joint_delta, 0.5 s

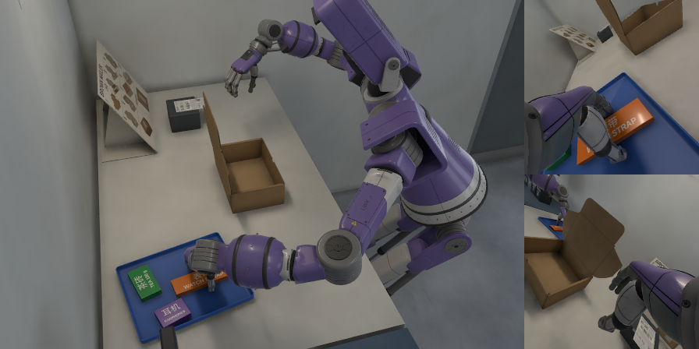R joints 61 69 -11 107 96 -72 -23, 501 -303 204, 12 12 -98, 69 70 18, 55, tips 15 12 125, 21 82 125, 4 82 125, -12 82 122. L joints 82 63 -59 76 107 -62 -61, 540 341 18, 0 0 -100, -50 87 0, 71, tips 15 -3 124, 21 -90 126, 4 -89 125, -12 -91 122. Torso joints 384. Base. Camera 326 1160 1063, 6 -77 -64, -100 -7 0

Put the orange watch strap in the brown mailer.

R501500499500500499501499i500499500m500500500r500500500 L501499499499498499501484t500491500i500507500m500509500r500509500 B500500500
